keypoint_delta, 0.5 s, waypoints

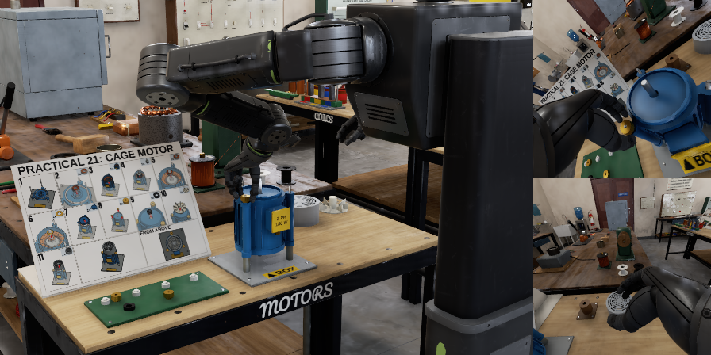R 200 390 1750, -68 71 -19, -27 0 96, 35, tips 13 15 104, 20 63 105, 5 63 105, -8 34 56, -18 33 50. L -51 460 1489, 0 100 0, 73 0 -69, 29, tips 12 -18 105, 20 -60 105, 5 -60 105, -8 -34 55, -18 -33 50. Base. Camera 1412, 0 27 96, 100 1 0

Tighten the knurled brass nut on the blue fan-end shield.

R500500500501500496499500505t500500500m500499500r500500500l500500500 L500500500490500510511500490t500496499i500511500m500510500r500500500l500500500
